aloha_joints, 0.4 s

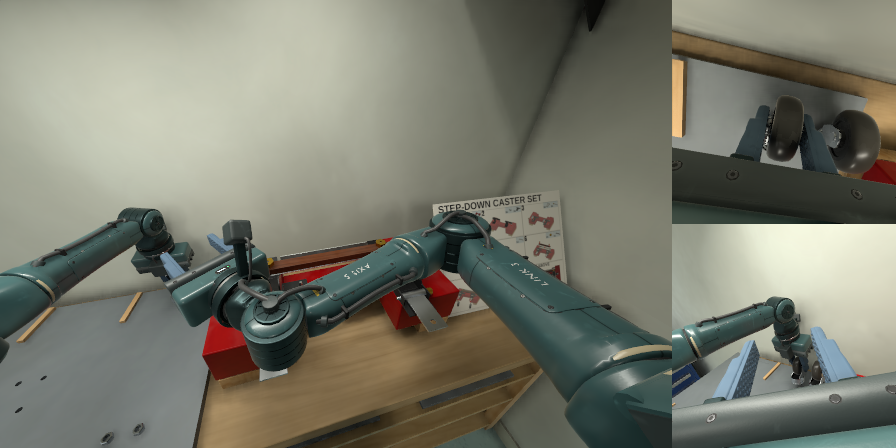R joints 83 15 -93 124 -8 -74 91, 444 118 304, 82 57 0, 57 -82 0, 56. L joints 79 24 -78 42 75 -79 17, 661 270 70, 16 1 -99, -1 -100 -1, 32. Torso joints 430. Base. Head -15 31. Camera 116 -24 521, 83 -23 -52, -27 -96 0
[1.379, 0.424, -1.367, 0.738, 1.307, -1.373, 0.293, 0.29, 1.455, 0.270, -1.626, 2.165, -0.147, -1.286, 1.580, 0.51, 0.430, 0.000, 0.000, 0.000, -0.269, 0.541]

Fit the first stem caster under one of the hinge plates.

[1.453, 0.486, -1.334, 0.883, 1.328, -1.497, 0.227, 0.00, 1.455, 0.270, -1.626, 2.166, -0.148, -1.287, 1.580, 0.51, 0.430, 0.000, 0.000, 0.000, -0.268, 0.542]
